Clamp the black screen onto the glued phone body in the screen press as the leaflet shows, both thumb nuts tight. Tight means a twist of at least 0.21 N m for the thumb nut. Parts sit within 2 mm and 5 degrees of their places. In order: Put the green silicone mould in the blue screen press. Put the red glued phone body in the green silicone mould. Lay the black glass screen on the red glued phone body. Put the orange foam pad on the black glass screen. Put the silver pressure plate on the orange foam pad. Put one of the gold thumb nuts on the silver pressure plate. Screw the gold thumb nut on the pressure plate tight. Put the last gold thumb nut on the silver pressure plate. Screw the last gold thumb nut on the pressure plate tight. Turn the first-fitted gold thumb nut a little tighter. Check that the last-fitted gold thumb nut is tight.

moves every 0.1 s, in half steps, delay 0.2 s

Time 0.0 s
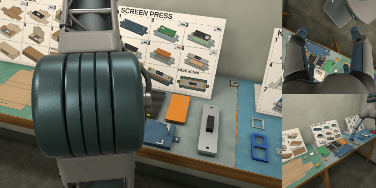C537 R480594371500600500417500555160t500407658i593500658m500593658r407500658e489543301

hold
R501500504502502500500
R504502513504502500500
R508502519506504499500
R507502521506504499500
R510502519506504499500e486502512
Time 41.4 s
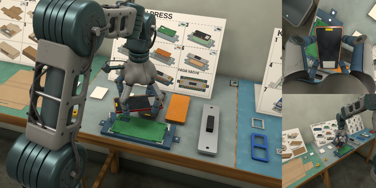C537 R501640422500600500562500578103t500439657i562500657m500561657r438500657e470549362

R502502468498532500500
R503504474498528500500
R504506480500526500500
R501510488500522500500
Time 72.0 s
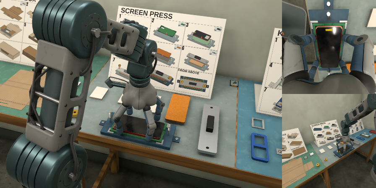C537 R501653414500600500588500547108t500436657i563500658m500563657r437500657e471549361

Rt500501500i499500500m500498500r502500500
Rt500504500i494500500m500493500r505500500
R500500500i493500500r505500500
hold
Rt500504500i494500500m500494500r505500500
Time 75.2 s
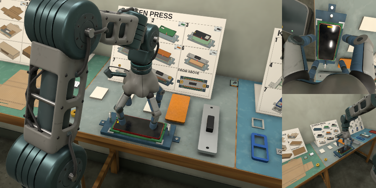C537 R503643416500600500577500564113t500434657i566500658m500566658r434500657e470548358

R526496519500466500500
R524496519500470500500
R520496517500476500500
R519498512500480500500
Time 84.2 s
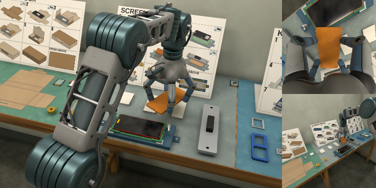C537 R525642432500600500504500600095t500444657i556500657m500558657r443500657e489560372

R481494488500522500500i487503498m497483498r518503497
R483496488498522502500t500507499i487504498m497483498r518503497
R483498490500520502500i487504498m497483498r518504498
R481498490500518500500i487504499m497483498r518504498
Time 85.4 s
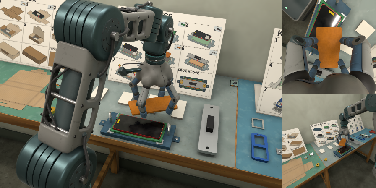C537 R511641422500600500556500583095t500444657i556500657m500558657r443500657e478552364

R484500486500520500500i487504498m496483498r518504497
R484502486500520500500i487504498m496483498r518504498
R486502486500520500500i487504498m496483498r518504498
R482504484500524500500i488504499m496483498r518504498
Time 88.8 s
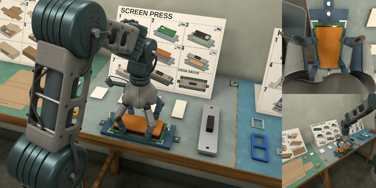C537 R501653414500600500588500547095t500444657i556500657m500558657r443500657e471549361

Ri490506499m495483498r518505497
Ri490506499m495483498r518505497
Ri490506499m494483498r518505497
Ri490506499m494483498r518505498
Ri490506499m494483498r518505498
Ri490506499m494483498r518505497
Ri490506499m494483498r518505497
R500502500i490506499m494483498r518505497
Ri490506499m494483498r518505498
R500502500i490506499m494483498r518505498
Ri490506499m494483498r518505497
Ri490506499m494483498r518505497
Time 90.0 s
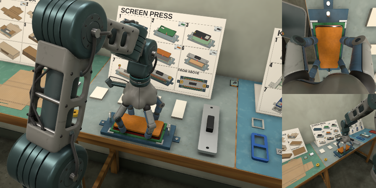C537 R501653414500600500588500547095t500444657i556500657m500558657r443500657e471549361

Ri490506499m494483498r518505497
Ri490506499m494483498r518505498
Ri490506499m494483498r518505498
Ri490506499m494483498r518505497
Ri490506499m494483498r518505497
Ri490506499m494483498r518505497
Ri490506499m494483498r518505497
Ri490506499m494483498r517505498
R500502500i490506499m495483498r517505498
Rt500503500i494504500m496489499r511503499
Rt500501500i499501500m499497500r503501500
Rt500498500i502500500m500502500r498500500
Rt500498500m500502500
hold
Rt500497500i503500500m500502500r498500500
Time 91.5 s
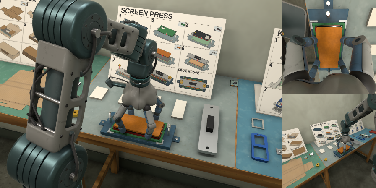C537 R501654414500600500588500547098t500442657i558500657m500559657r441500657e471549361

Rm500502500r498500500
Rt500497500i503500500m500502500r498500500
Rt500494500i506500500m500506500r494500500
Rm500504500r495500500
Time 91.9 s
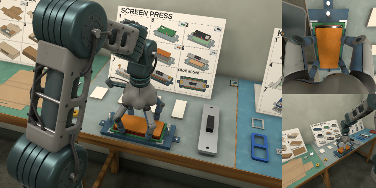C537 R501654414500600500588500547103t500440657i560500657m500562657r439500657e471549361

hold
Rm500503500r499500500
hold
Rt500500501
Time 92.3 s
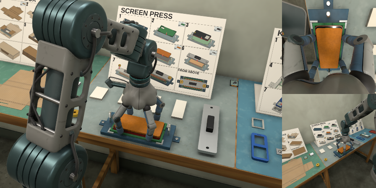C537 R501654414500600500588500547113t500434658i565500657m500566657r435500657e471549361

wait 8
Rt500506500i495500500m500495500r505500500
Rt500509500
Rt500504500i495500500m500495500r505500500
Rt500498500i495500500m500495500r505500500
Ri499500500m500495500r505500500
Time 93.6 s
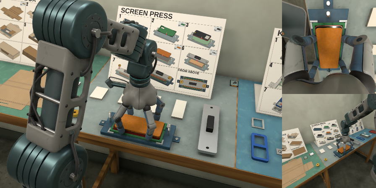C537 R501654414500600500588500547104t500438658i561500657m500561657r439500657e471549361

Rt500501500i499500500m500499500r501500500
Rt500506500i494500500m500494500r506500500
Ri493500500r507500500
Rm500493500
Rt500504500i494500500r507500500
R500498498
R500496498
R498498500t500504499
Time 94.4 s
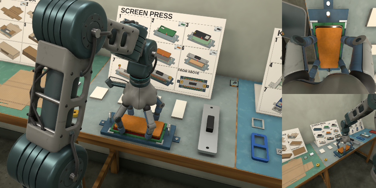C537 R501653414500600500588500547100t500440658i559500658m500560658r442500658e471549361

R498500502
R498502502
hold
R500502500
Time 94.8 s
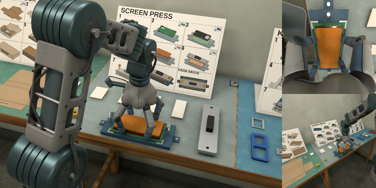C537 R501653414500600500588500547099t500441657i558500658m500559658r442500658e471549361

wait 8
Rt500501500i497500500m500497500r503500500
Rt500499500i499500500m500501500r499500500
Rt500498500i502500500m500502500r498500500
Rt500496500i505500500m500504500r496500500
Rt500490500i511500500m500510500r490500500
Rt500490500i512500500m500511500r489500500
Rt500494500i507500500m500506500r493500500
Rt500499500
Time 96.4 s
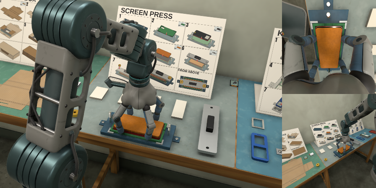C537 R501653414500600500588500547114t500433657i565500658m500566658r435500658e471549361

hold
Ri499500500
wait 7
R500488500e490498497
R500474500
R498468500
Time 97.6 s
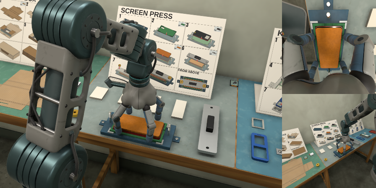C537 R501653414500600500588500547121t500430657i569500658m500570658r430500658e470549361

R500470500500498500500
R504472502500494500500
R508472501500488500500
R512474500500480500500
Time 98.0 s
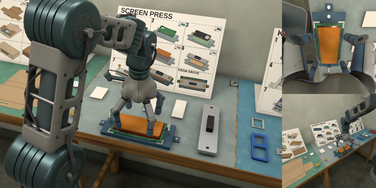C537 R501646414500600500587500549121t500430657i569500658m500570658r430500658e469548358

R516474500500472500500t500501500
R520480500500468502500t500504500i495500500m500495500r505500500
R524486499500468502500t500505500i496500500m500496500r504500500
R532492500500466500500i496500500m500496500r504500500
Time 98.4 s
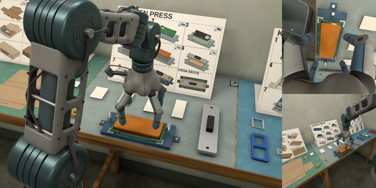C537 R504641414500600500577500564119t500431657i569500658m500569658r431500658e471547356

R538494501500466500500t500503500i497500500m500497500r503500500
R536496500500470500500t500505500i493500500m500493500r507500500
R532496502500476500500t500501500i499500500m500499500r501500500
R530496502500480500500t500505500i494500500m500494500r506500500
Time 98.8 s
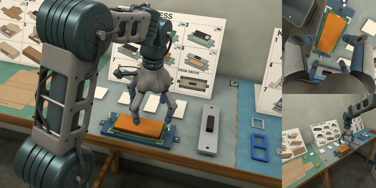C537 R512639414500600500559500581109t500437657i564500658m500564658r436500658e476548357

R532496502500480500500t500502500i498500500m500498500r502500500
R532498500500480498500t500504500i495500500m500495500r505500500
R532498500500480498500t500501500i499500500m500498500r502500500
R534498500500480500500t500504500i495500500m500495500r505500500
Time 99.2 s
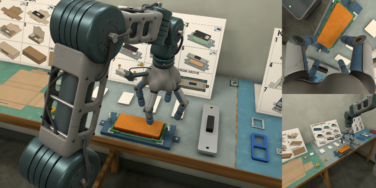C537 R518638414500600500545500589101t500440657i560500658m500560658r440500658e480550358

R534498500500480500500t500501500i499500500m500499500r501500500
R532500500500480500500t500504500i494500499m500494499r506500499
R528498500500480500500t500501500i499500500m500499500r501500500
R530498500500480500500t500504500i494500499m500494499r506500499
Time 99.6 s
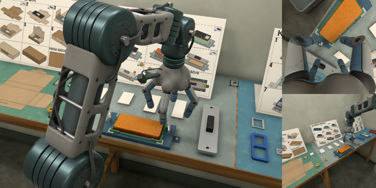C537 R525638414500600500531500595095t500443657i557500658m500557658r444500658e485551359

R532496502500480500500t500501500i499500500m500499500r501500500
R540500503500474500500t500504500i494500500m500494500r506500500
R552502504500466500500t500504500i497500500m500497500r503500500
R558504503500462500500t500503500i496500500m500496500r504500500
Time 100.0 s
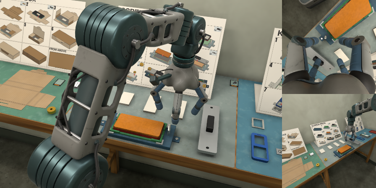C537 R533638415500600500514500599088t500446657i553500657m500553657r447500657e490553360

R556504503502462498500t500504500i497500500m500496500r503500500
R554506505502462498500i496500500m500496500r504500500
R554506505500464500500t500504499i494500499m500494499r506500499
R552508504500466500500t500501500i499500500m500499500r501500500
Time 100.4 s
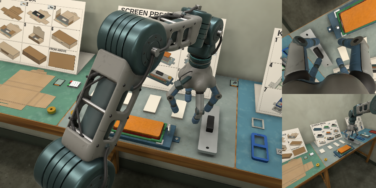C537 R545638415500600500486500599079t500451657i548500657m500548657r452500657e499558362

R548510504500468500500t500503499i495500499m500495499r505500499
R540510503502472498500t500504501i496500501m500496501r504500501
R532512502502476498500
R522514503500480500500t500504501i497500501m500497501r503500501
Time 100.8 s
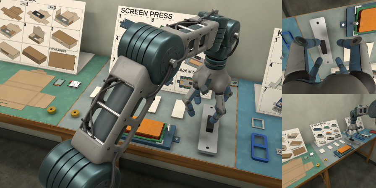C537 R555640416500600500462500593071t500454657i544500657m500544657r456500657e507564364

R518516502500484500500t500501500i499500500m500499500r501500500
R512516501500490498500t500505498i493500498m500493498r507500498
R508512499500494498500t500501500i499500500m500499500r501500500
R504512500t500503499i495500499m500495499r505500499
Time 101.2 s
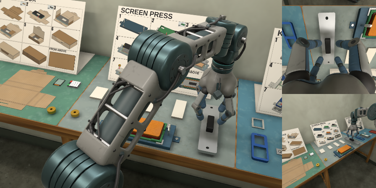C537 R559644416500600500451500587064t500458657i540500657m500540657r460500657e511568365

R502510500t500500501i502500501m500502501r498500501
R498506500
hold
hold
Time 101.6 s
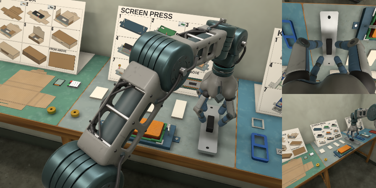C537 R560646416500600500450500587060t500459657i539500657m500539657r461500657e511568365

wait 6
R502508500t500502500i499500500m500499500r501500500
R502516500t500501500
R502520500t500504499i493500498m500493498r507500498
R500520500t500503500i497500500m500497500r503500500
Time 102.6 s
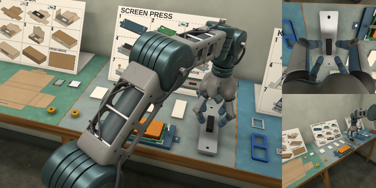C537 R560647417500600500450500587060t500460658i539500658m500539658r461500658e511569365

R500520498t500506499i491500498m500491498r509500498
R500518498t500499500i501500500m500501500r499500500
R500514498t500500501i501500501m500501501r498500501
R500508500t500499501
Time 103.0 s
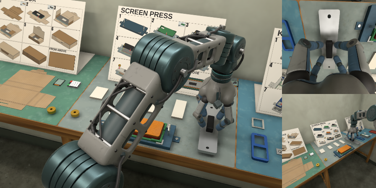C537 R560652416500600500450500587049t500465657i533500656m500533656r467500656e512569366

R500506500i502500501m500502501
R498506500
hold
hold
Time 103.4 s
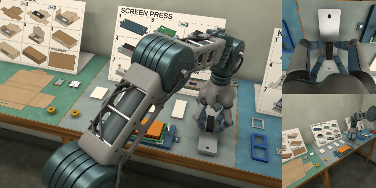C537 R560654416500600500450500587054t500464658i536500658m500536658r463500658e512570366

hold
Rt500503499i496500499m500496499r504500499
Rt500510497i486500496m500486496r514500496
Rt500504499i495500499m500495499r505500499
Rt500509497i486500495m500486495r514500495
Rt500501500i498500500m500498500r502500500
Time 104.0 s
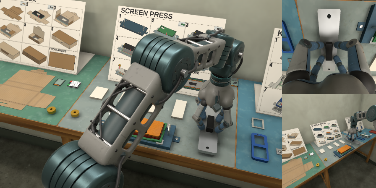C537 R560654416500600500450500587041t500470656i530500656m500530656r470500656e512570366

Rt500506498i489500496m500489496r511500496
Rt500512495i481500491m500481491r520500491
Rt500515493i477500488m500476488r525500487
Rt500513494
Rr523500488
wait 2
R502494500
R502490500
R500486498
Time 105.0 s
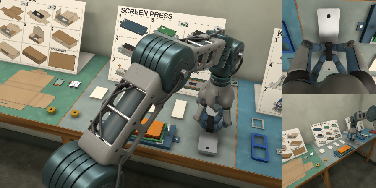C537 R560654416500600500450500587031t500474655i524500655m500524655r475500655e512570366

R498484498
R500486500
R500486500
R500490500
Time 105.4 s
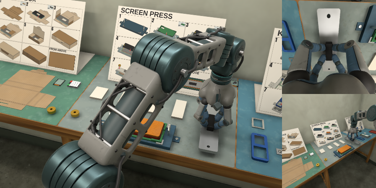C537 R560651416500600500450500587031t500474655i524500654m500524655r475500655e512569365

hold
hold
hold
hold
R500496500
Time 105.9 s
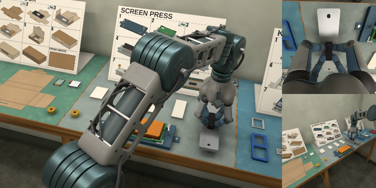C537 R560650416500600500450500587031t500474655i524500654m500524655r475500655e511569365

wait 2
R500486500
R500476500
R500470500
R498472500
R496472501500502500500
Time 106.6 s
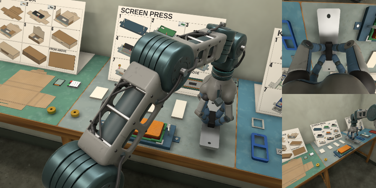C537 R560647416500600500450500587031t500474655i524500654m500524655r475500655e511568365

R494470501500506500500
R490468499500514500500
R486470498500518500500
R482476500500520502500
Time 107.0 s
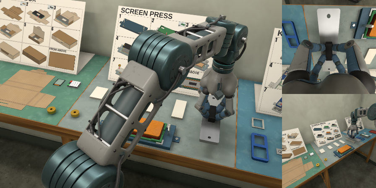C537 R559641417501600500453500588031t500474655i524500654m500524655r475500655e510566364

R482480500500522500500
R478486497500526500500
R470490496500528500500
R464494498500530500500
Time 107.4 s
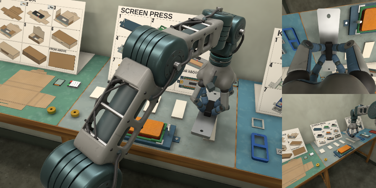C537 R555637416500600500470500596031t500474655i524500654m500524655r475500655e506563363

R458494499500532500500
R454492498500534502500
R450492498500536502500
R446492497500538500500
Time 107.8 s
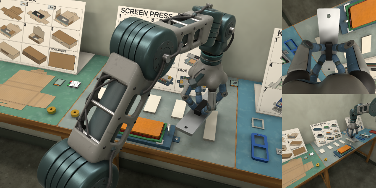C537 R547636416500600500491500600031t500474655i524500654m500524655r475500655e500558362

R444492497500538500500
R444494497500538500500
R448494498500538500500
R450496498498536502500
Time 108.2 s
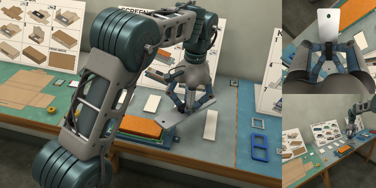C537 R536635416500600500519500598031t500474655i524500654m500524655r475500655e491553360

R454496498498532502500
R456498499500530500500
R458496497500530500500
R456498495500532502500
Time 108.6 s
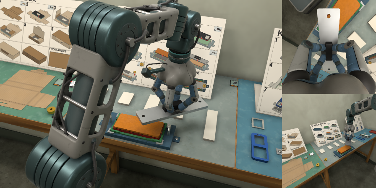C537 R524635415500600500547500588031t500474655i524500654m500524655r475500655e483551358

R456500495500532502500
R456500495500530500500
R456498495500530500500t500511495i479500489m499478488r523500487
R460498495500528500500
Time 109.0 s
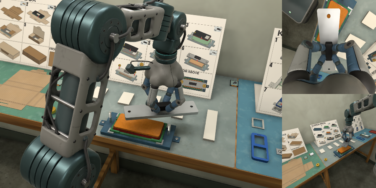C537 R515635414500600500566500575031t500474655i524500654m500524655r475500655e477548356

R464500496500526500500e468494498
R468502496500524500500
R470504498498520500500
R478502499500516500500
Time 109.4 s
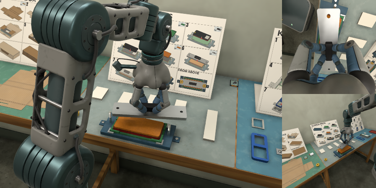C537 R508635414500600500579500562031t500474655i524500654m500524655r475500655e470547355

R484504500500514500500
R486506500500512500500
R488508500500510502500
R492508501500508500500m499478488
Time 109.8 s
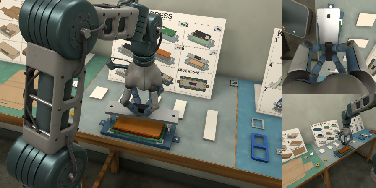C537 R503637413500600500586500551031t500474655i524500654m500524655r475500655e468547355

R496508500m499478488
R498506500500502500500m499478488
R500502500m499478488
Rm499478488
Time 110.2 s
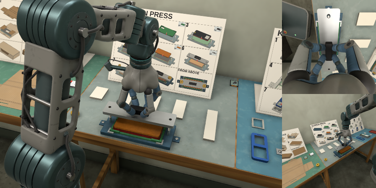C537 R501639414500600500588500547031t500474654i524500654m500524655r475500655e467547356

Rm499478488
R500498500m499478488
Rm499478488
Rm499478488
Rm498478488
Rm498478488
Rt500511496m498478488
Rm498478488
Rm498478488r524500487
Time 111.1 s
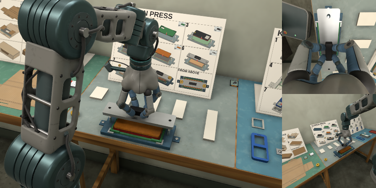C537 R501640414500600500588500547031t500474655i524500654m500524655r475500655e468547356

R500500498m498478488
R500502496m498478488
R500502496m498478488
Rm498478488
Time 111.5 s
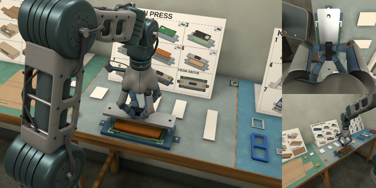C537 R501640414500600500588500547031t500475655i524500654m500524655r475500655e468547356

Rm498478488
Rm498478488
Rm498478488
Rm498478488
Rm498478488
Rm498478488
Rm498478488
Rm498478488
R500498500m498478488
R500500500m498478488
Rm498478488
R500500500m498478488
R500500500m498478488
